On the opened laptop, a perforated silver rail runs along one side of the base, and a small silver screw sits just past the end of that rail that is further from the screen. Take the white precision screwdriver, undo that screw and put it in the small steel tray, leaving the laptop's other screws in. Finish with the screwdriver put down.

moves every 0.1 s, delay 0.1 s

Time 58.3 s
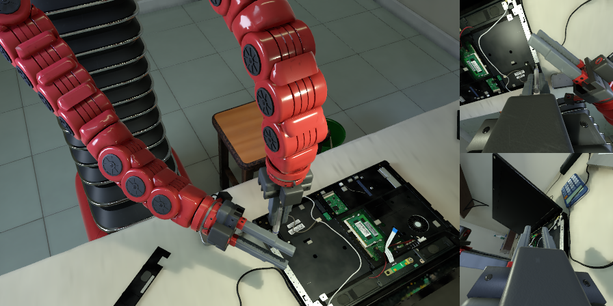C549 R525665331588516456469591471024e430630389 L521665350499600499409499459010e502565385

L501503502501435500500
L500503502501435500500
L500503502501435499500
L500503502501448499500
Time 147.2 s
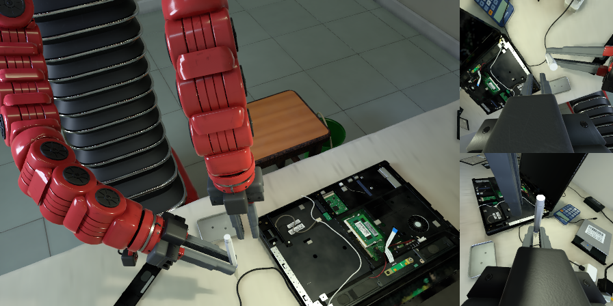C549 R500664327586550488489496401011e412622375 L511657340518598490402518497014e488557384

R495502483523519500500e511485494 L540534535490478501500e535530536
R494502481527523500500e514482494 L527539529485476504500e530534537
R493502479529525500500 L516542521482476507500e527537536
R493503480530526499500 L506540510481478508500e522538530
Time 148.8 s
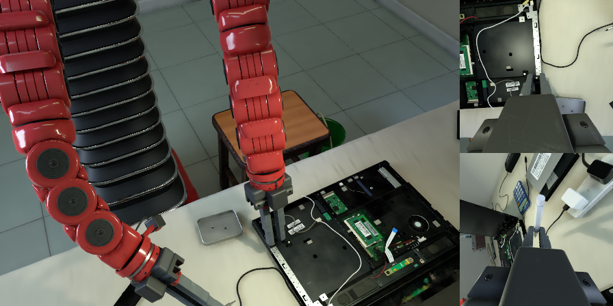C549 R492671309571565473435575511011e428591361 L522681349516594469412500453014e502578400

R491506501528528495500
R492507504528528494500
R492508506527528494500
R492509508527529494500
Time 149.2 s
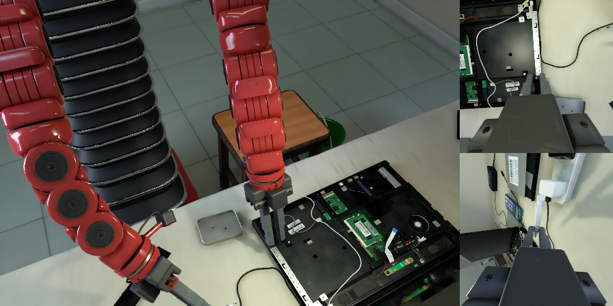C549 R490673309567569472450570551011e428588358 L522681349516594469412500453014e502578400

R493509511528529494500
R494509513528529494500
R494509514527529494500
R495509516527529494500
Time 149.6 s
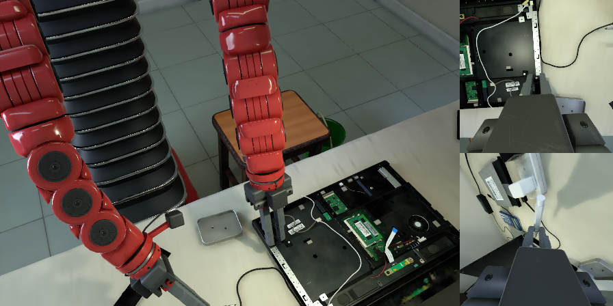C549 R489677312563573473475553581011e428587357 L522681349516594469412500453014e502578400

R495509518527529494500
R496510522527529494500
R496510524527529494500
R497510525527528494500
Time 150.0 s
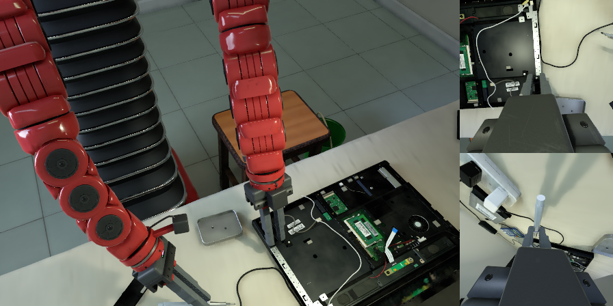C549 R488681319560576475510524597011e430587358 L522681349516594469412500453014e502578400

R498511525525527495500
R498517521520521496500
R498523517515515497500
R498524511509509498500
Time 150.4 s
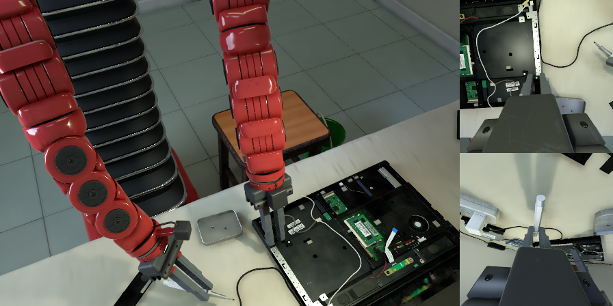C549 R488687325558579479531502595011e431589360 L522681349516594469412500453014e502578400

R499518506
R498510502
hold
hold
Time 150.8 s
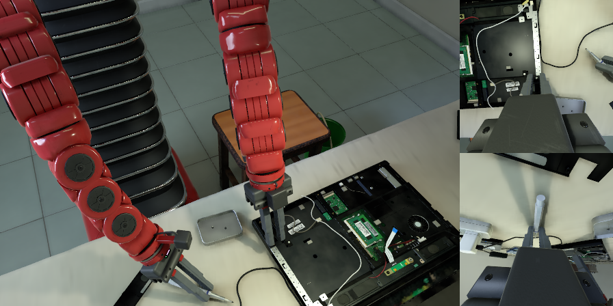C549 R488691325558579480534499594011e430594361 L522681349516594469412500453014e502578400

hold
R499498501
hold
hold
hold
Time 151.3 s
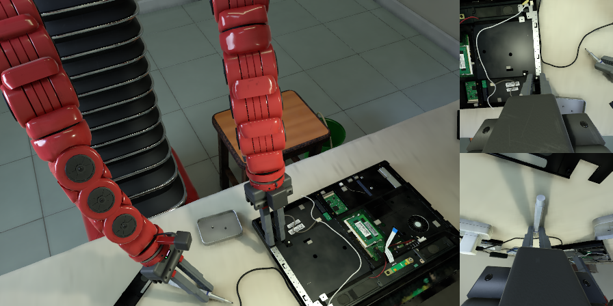C549 R488691325558579479534499594011e430595361 L522681349516594469412500453014e502578400

R499498502499500500515
hold
hold
R498498502500500500500
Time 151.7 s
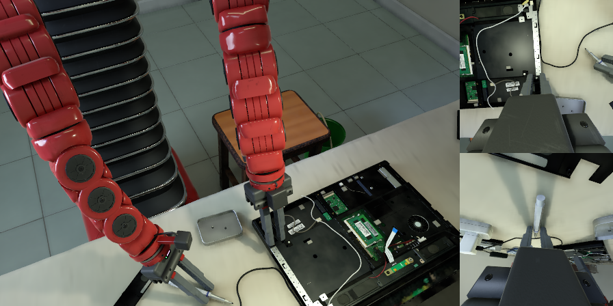C549 R488691325558579479534500594026e430595361 L522681349516594469412500453014e502578400

R498498502
hold
hold
hold
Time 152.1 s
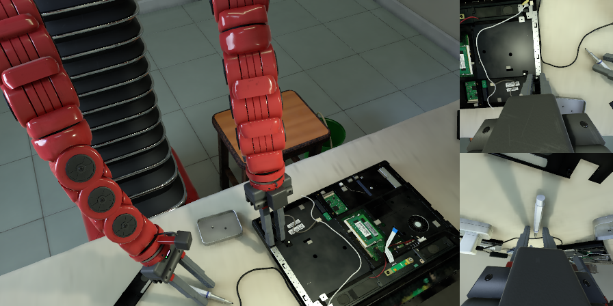C549 R488691325558579479534500594026e430595361 L522681349516594469412500453014e502578400

hold
hold
hold
R498498503
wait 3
R498498502
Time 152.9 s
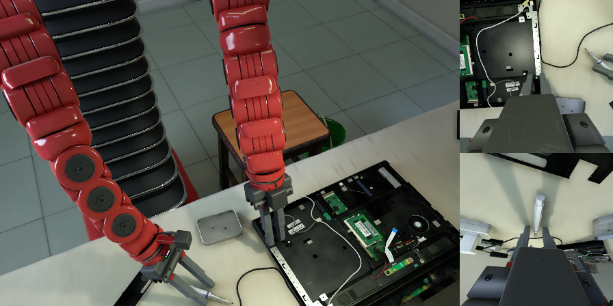C549 R488691325558579479534500594026e430594361 L522681349516594469412500453014e502578400

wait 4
Re494502498
hold
Re489505497
hold
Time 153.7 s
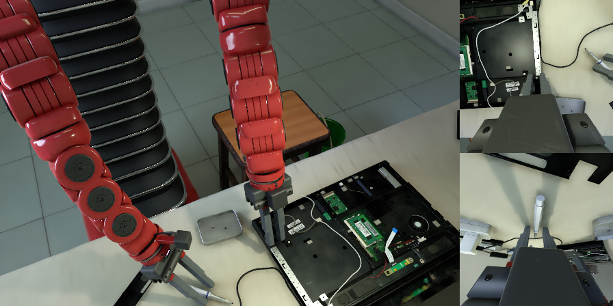C549 R487691325557579479534500594026e429595361 L522681349516594469412500453014e502578400

hold
Re494504500
hold
Re493505500 L499499501
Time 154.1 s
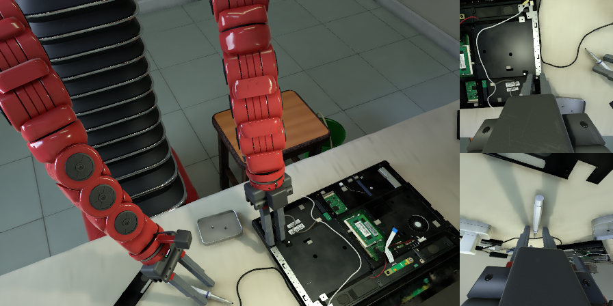C549 R487691325557579479534500594026e427596360 L522681349516594469412500453014e502578400

hold
Re494506500
hold
Re495507500 L500498501
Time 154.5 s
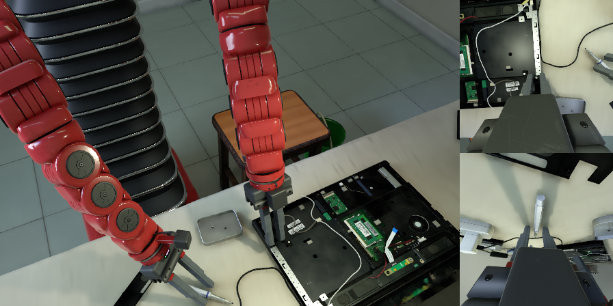C549 R487691325557579479534500594026e425597361 L522681349516594469412500453014e502578400

hold
hold
Re496505501
hold
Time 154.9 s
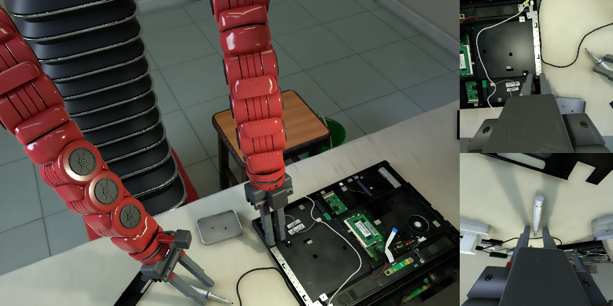C549 R487691325557579479534500594026e424597361 L522681349516594469412500453014e502578400

Re495506501
hold
hold
Re496506501
